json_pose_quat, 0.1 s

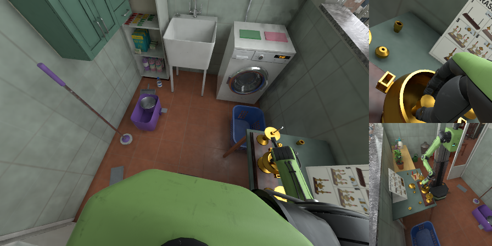R 344 -473 171, 2 1 -100, 8 -100 -1, 21, tips 20 25 124, 21 62 125, 5 61 124, -10 43 56. Base. Camera 115 11 886, 47 9 -88, 18 -98 0
{"arm": {"position": [0.344, -0.473, 0.171], "rotation": [0.004, -0.999, -0.041, -0.008], "gripper": 0.021, "thumb": [0.020, 0.025, 0.124], "index": [0.021, 0.062, 0.125], "middle": [0.005, 0.061, 0.124], "ring": [-0.010, 0.043, 0.056]}, "base": [0.000, 0.000, 0.000]}

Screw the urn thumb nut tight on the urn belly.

{"arm": {"position": [0.345, -0.471, 0.172], "rotation": [0.007, -0.999, -0.043, -0.011], "gripper": 0.024, "thumb": [0.016, 0.023, 0.124], "index": [0.019, 0.064, 0.125], "middle": [0.008, 0.065, 0.124], "ring": [-0.010, 0.042, 0.056]}}
